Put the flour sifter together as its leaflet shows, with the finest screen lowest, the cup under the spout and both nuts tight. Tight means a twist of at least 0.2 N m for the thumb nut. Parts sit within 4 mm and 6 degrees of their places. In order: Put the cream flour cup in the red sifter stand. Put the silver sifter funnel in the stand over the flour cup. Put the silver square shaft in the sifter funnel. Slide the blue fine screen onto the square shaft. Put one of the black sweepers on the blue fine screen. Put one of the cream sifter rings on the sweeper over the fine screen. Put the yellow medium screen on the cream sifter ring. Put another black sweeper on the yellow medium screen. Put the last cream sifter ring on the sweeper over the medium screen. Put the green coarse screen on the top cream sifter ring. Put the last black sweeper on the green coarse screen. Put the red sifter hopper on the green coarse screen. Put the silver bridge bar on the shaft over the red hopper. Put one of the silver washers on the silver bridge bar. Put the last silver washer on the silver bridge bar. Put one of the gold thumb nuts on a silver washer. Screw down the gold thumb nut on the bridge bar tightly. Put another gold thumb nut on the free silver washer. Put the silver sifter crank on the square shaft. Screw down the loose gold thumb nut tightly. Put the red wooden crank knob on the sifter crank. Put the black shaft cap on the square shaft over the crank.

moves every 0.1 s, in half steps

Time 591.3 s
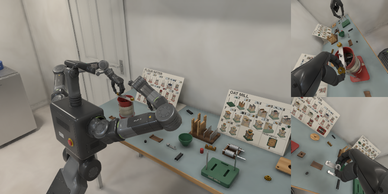C527 R502680557502600500573499568015t515533624i524563625m505562625r490543556l478542551e517641468 L440690635500600500414500551019t516471624i524437625m506437625r490458556l478459551e344648642

L500498500498552500500
L498498500498536502500
L498498500498522502500e522496501
L500498500500510502500
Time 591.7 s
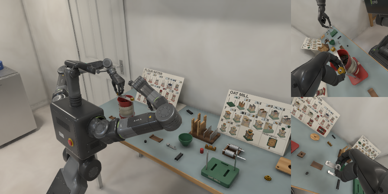C527 R502680557502600500573499568015t515533624i524563625m505562625r490543556l478542551e517641468 L440690635501600499432501573019t516471624i524437625m506437625r490458556l478459551e350649643

hold
Lt498490497r500499499
hold
Lt498493498i499505499m500503499
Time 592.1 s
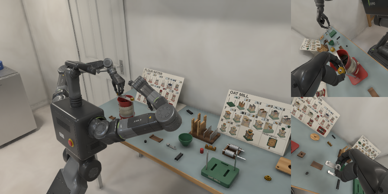C527 R502680557502600500573499568015t515533624i524563625m505562625r490543556l478542551e517642468 L440690635500600500433500574019t516471624i524437625m506437625r490457556l478459551e350649643

Lt500498500i500501500m500501500r500501500
Lt500501500i500499500m500499500
Lt500501500i500499500m500499500
Lt500502500i500498500m500498500
Rt501510497i499492497m501495498 L498498500t500502500i500498500m500498500
Lt500505500i500494500m500494500r500501502l500501501
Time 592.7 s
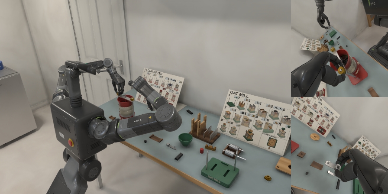C527 R502680557502600500573499568015t515533624i524562625m506562625r490543556l478542551e517642468 L440690635500600499433500574024t516473624i524434626m506434626r490458556l478459551e351649643

Lt499504500r500503503l500501503
Lr500501506l500501503
Li500499499l501501505
L498498498500498500500r500500504l500501503
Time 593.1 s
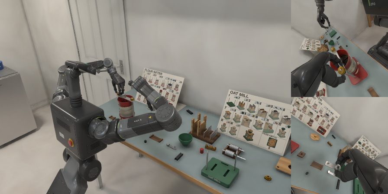C527 R502680557502600500573499568015t515532624i524562625m507562625r490543556l478542551e517642468 L440690636500600499433500574033t515477624i524429626m506429626r490460561l478460555e351649643

L498498498500486500500l500500503
L498498498500470500500r500500502l500500502
L498498498500454500500r500500502
L498498500500440500500i500500501r500500502l500500502
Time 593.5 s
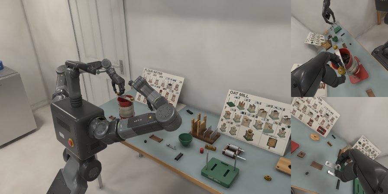C527 R502680557502600500573499568015t515532624i524562625m507562625r490543556l478542551e517642468 L440690635500600499420500560033t515477624i524429625m506429626r490460564l478460558e346649642

L496498497500424498500r500500502e448484484
L496498497500414498500l500501501
L499496496500410498500
L501498496500412500500e483464481
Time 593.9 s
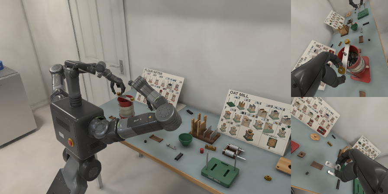C527 R502680557502600500573499568015t515532624i524562625m507562625r490543556l478542551e517641468 L439690635501600500400501506033t515477624i524429626m506429626r490460566l478461559e337645639

L500498498500414500500
Rt502512497i498494498 L500498498500412500500
L500496498500408500500e537464498
L500498498500404500500
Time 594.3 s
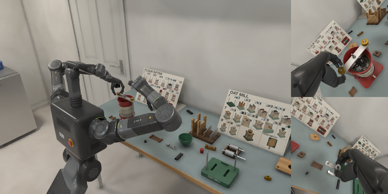C527 R502680557502600500573499568015t515532624i524562625m507562625r490543556l478542551e517642468 L439690635501600500416501445033t515477624i524429626m506429626r490460566l478461559e340636636

L500500500500402500500
L502500500502402500500e592438480
L502498498502402500500
L500498498500402500500e602450472
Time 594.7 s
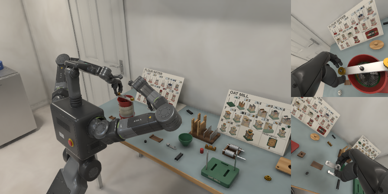C527 R502680557502600500573499568015t515532624i524562625m507562625r490543556l478542551e517642468 L440690635502600501471502404033t515477624i524429626m506429626r490460566l478461559e357625634

L498500498500400502500
L498500500500400502500e597468465
L498500498500402502500e589476463
L498498498500402500500
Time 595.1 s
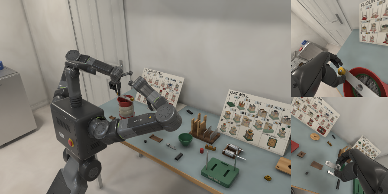C527 R502680557502600499573499568015t515532624i524562625m507562625r490543556l478542551e517642468 L440690635501600502540502408033t515477624i524429626m506429626r490460566l478461559e377619627

L500498498498408500500
L498500500498422500500e553508486
L498500500500438500500
L496498499500456500500
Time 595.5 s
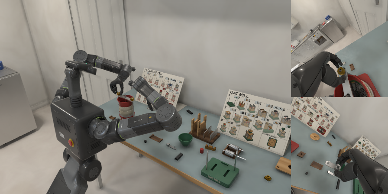C527 R502680557501600500573499568015t515532624i524562625m507562625r490543556l478542551e517642468 L440690635500600502584501445033t515477624i524429626m506429626r490460566l478461559e388619624

L496498497500472500500
hold
hold
L498498500498500500500
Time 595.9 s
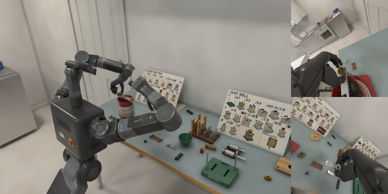C527 R502680557502600500573499568015t515532624i524562625m507562625r490543556l478542551e517642468 L440690634499600502590501456033t515477624i524429626m506429626r490460566l478461559e389620624

hold
L498498502500500500500
Lt500498501i500504500m500504500
Lt500496501i500507500m500506500
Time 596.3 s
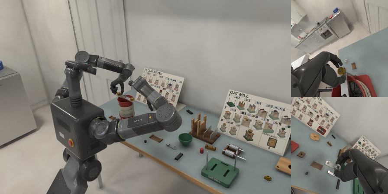C527 R502680557501600500573499568015t515532624i524562625m507562625r490543556l478542551e517642468 L440690635499600502590501456033t515477624i524430626m506429626r490460566l478461559e390620624

Lt500495500
Lt500494500i500507500m500506500
Lt500494500i500507500m500506500
Lt499500500i500505500m500503500
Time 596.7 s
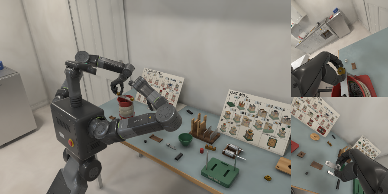C527 R502680557501600500573499568015t515532624i524562625m507562625r490543556l478542551e517642468 L440690635499600502590501456022t516473625i524437626m506436626r490460566l478461559e390620624

Lt500495498i499503498m500502498
Lt500490497i498504498m500504498r500500498l501499498
L498498498500502500500t501486496i498505497m500505497r500500497
L498498498500510500500i499506498l501499497
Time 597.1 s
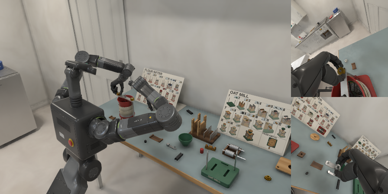C527 R502680557501600500573499568015t515532624i524562625m507562625r490543556l478542551e517642468 L440690635499600502590501456020t516472624i524437626m506436626r490460564l479461558e390620624

L496498497500522500500i499507498m500506498r500500497
L496496499500538500500r500500497l500500498
L496496499500550500500t499488497r500500497l500500498
L496498499500564500500e463490506
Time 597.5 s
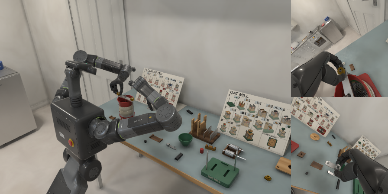C527 R502680557501600500573499568015t515532624i524562625m507562625r490543556l478542551e517642468 L440690634499600502576502435020t517472624i524437626m506437625r490460561l479460555e386620625

L496498499500574500500r500500497l500499498
L496498499500580500500
L496498499500582500500e434502520
L496498501500582500500r500499498l500499498
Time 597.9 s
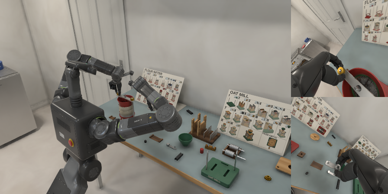C527 R502680557501600500573499568015t515532624i524562625m507562625r490543556l478542551e517642468 L440690634500600502530502405020t516472624i524437626m507437625r490460558l479459553e375619628

L496496501500582500500
L496498501498582500500e417524525
L496498501498582500500r499499499l500500499
L496498501500580498500
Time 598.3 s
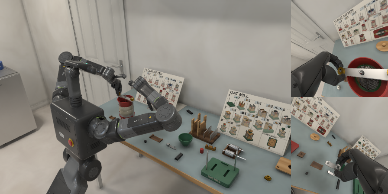C527 R502680557501600500573499568015t515532624i524562625m507562625r490543556l478542551e517641468 L440690634500600501472501404020t516472624i524437626m507437625r490459557l478458552e358624633

L496498501500580498500
L496498501500582500500t498488497r500498499e421552516
L496498501500582500500
L496498501498580500500
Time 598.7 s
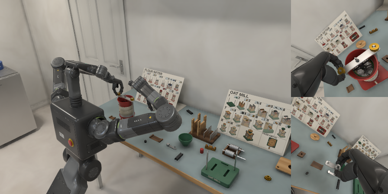C527 R502680557501600500573499568015t515532624i524562625m507562625r490543556l478542551e517642468 L440690634501600501423501436020t516472624i524437626m507437626r490457556l478459551e343634636

L496498501498580500500
L495498503498582500500e470542507
L497498504498582500500
L498498502498580500500
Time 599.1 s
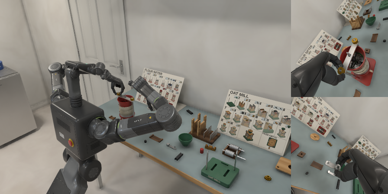C527 R502680557502600500573499568015t515532624i524562625m507562625r490543556l478542551e517642468 L439690635500600500401500489020t516471624i524437626m507436626r490457556l478459551e337643638

L498498502498580500500
L497498504498582500500e530520515
L500498502498580500500
L500498502498570500500
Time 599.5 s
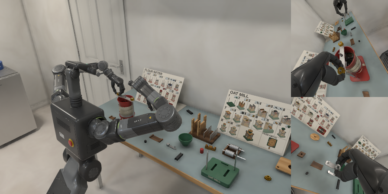C527 R502680557502600500573499568015t515532624i524562625m507562625r490543556l478542551e517642468 L439690635500600500411500545020t516471624i524437626m507436626r490457556l478459551e342648641

L500498502498558500500
L500498502498544500500
L500498502500532500500
L500498502500518502500
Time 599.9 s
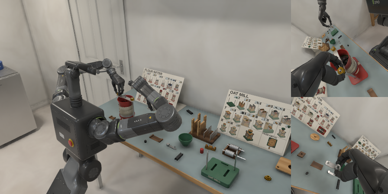C527 R502680557502600500573499568015t515532624i524562625m507562625r490543556l478542551e517642468 L440690635501600500431501573020t516471624i524437626m507436626r490457556l478459551e349650643

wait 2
Lt498492498i499505499m500505498
Lt499497499i500502499m500502499
Lt500501500i500499500m500499500
Lt500501500i500499500m500499500
Lt500502500i500498500m500498500
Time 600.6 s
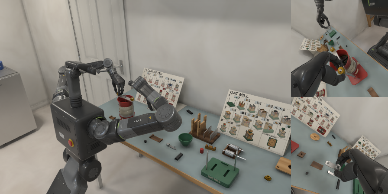C527 R502680557502600500573499568015t515532624i524562625m507562625r490543556l478542551e517642468 L440690635500600499433500574023t516473624i524435626m507434626r490457556l478459551e351650643

L498498500t500502500i500498500m500498500
Lt500506500i499493500m500494500r500501501l500501501
Lt499504500r500501502l501502503
Li499496500m500497500r500502506l501502505
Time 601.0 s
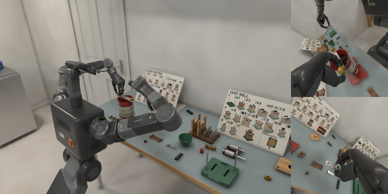C527 R502680557502600500573499568015t515532624i524562625m507562625r490543556l478542551e517642468 L440690635500600499433500574033t516477624i524429626m507429626r490458557l478460552e351650643

Li500500499m500500499r500501504
Ri499494499 L498498498500498500500r500503504e496492497
L498498498500488500500r500502503l500500502
L498498498500474498500r500501503
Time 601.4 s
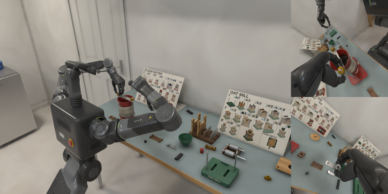C527 R502680557502600500573499568015t516532624i524563625m507562625r490543556l478542551e517642468 L440690635500600499431500572033t515478624i524429625m507429625r490461562l479461556e350649643

L498498500500456498500r500500502l500500502
L498498500500440500500l500500502
L498498498500424500500r500499502e452484484
L498498498500414500500l500500502
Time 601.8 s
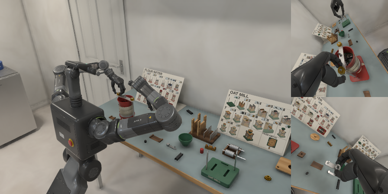C527 R502680557502600500573499568015t516532624i524563625m507562625r490543556l478542551e517642468 L439691636500600499408500538033t515478624i524429625m507429625r490461564l478461559e341648641

L498496498500412498500
L501496496500412498500e480466483
L501496496500412498500
L500498498500412500500
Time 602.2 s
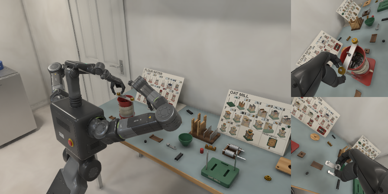C527 R502680557502600500573499568015t516532624i524563625m507562625r490543556l478542551e517641468 L439690635501600500403501476033t515478624i524429625m507429625r490460566l478461560e337641637

L500500500500410500500e537466496
L500498498500406500500
L500498498500402500500
L502496500502402500500
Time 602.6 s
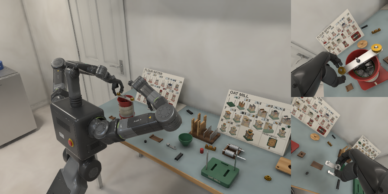C527 R502680557502600500573499568015t516532624i524563625m507562625r490543556l478542551e517642468 L439690635502600500438501421033t515478624i524429625m507429625r490460566l478461560e347632636

L502498500502402500500e599440477
L500498498500400500500
L500498498500400502500e602460470
L498500498500402502500e597464463
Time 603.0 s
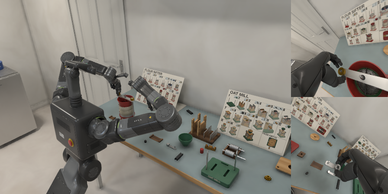C527 R502680557502600500573499568015t516532624i524563625m507562625r490543556l478542551e517641468 L440690635502600502504502400033t515478624i524429625m507429625r490460566l478461560e367622631

L498500498500402502500
L498498498500402500500e581488472
L498500500498408500500
L500498500498420500500
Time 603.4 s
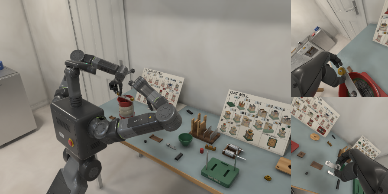C527 R502680557502600500573499568015t516532624i524563625m507562625r490543556l478542551e517641468 L440690635500600502567501426033t515478624i524429625m507429625r490460566l478461560e383619626

L498500500500436502500e539504486
L498498500500452500500
L496496499500470500500e514496488
L496498499
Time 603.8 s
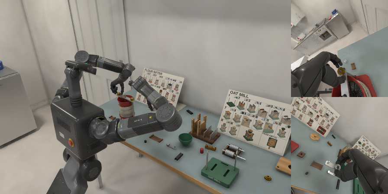C527 R502680557501600500573499568015t516532624i524563625m507562625r490543556l478542551e517641468 L440690635499600502589501455033t515478624i524429625m507429625r490460566l478461560e389620624

hold
hold
hold
L498500498
hold
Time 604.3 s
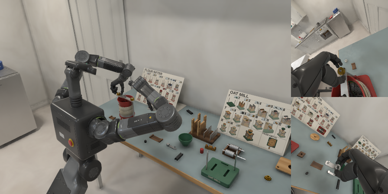C527 R502680557501600500573499568015t516532624i524563625m507562625r490543556l478542551e517642468 L440690635499600502590502456033t515478624i524429625m507429625r490460566l478461560e390620623

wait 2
Lt500497500i500502500m500502500
Lt500495500i500504500m500505500
Lt500495500
Lt500495500i500504500m500505500
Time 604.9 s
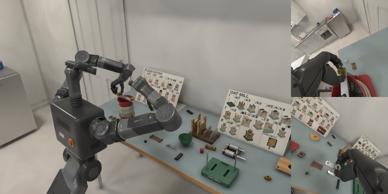C527 R502680557501600500573499568015t516532624i524563625m507562625r490543556l478542551e517642468 L440690634499600502590502456026t515474624i524432625m507433625r490460566l478461560e390620623

Rt500511497i499493498m499496499 Lt500496500i500504500m500505500
Lt500498500i500504500m500505500
Lt500501500i500504500m500499500
L498498500500508500500t500496499i500501500m499502499
